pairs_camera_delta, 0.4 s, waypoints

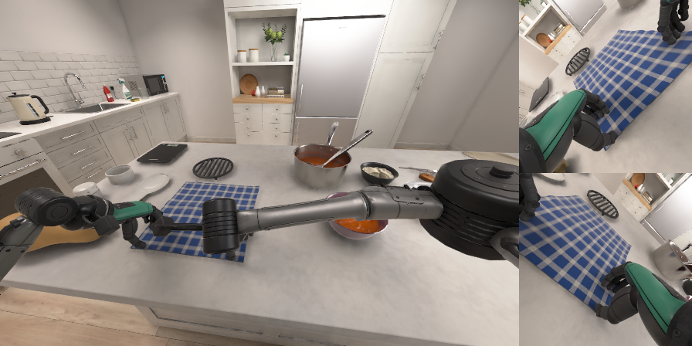R -65 183 438, 1 85 53, 2 -53 84, 36, tips 15 21 124, 21 73 125, 4 73 125, -12 73 122, -28 74 109. L -295 169 467, 1 84 54, -37 50 -78, 36, tips 15 -21 124, 21 -72 125, 4 -72 125, -12 -73 122, -28 -75 109. Camera 404, -2 -85 -53

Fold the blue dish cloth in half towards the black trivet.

R: position x=+0 y=+1 z=+4 rotation rx=-0.2 ry=+0.0 rz=+0.0 grip=-25 thumb thumb_x=+2 thumb_y=+21 thumb_z=-6 index index_x=+0 index_y=-11 index_z=-2 middle middle_x=+0 middle_y=-6 middle_z=-2 ring ring_x=+0 ring_y=-5 ring_z=+0 little little_x=+0 little_y=-4 little_z=+0 | L: position x=+1 y=+1 z=+3 rotation rx=-0.2 ry=+0.0 rz=+0.0 grip=-24 thumb thumb_x=+1 thumb_y=-21 thumb_z=-5 index index_x=+0 index_y=+10 index_z=-2 middle middle_x=+0 middle_y=+6 middle_z=-1 ring ring_x=+0 ring_y=+6 ring_z=+0 little little_x=+0 little_y=+5 little_z=+0
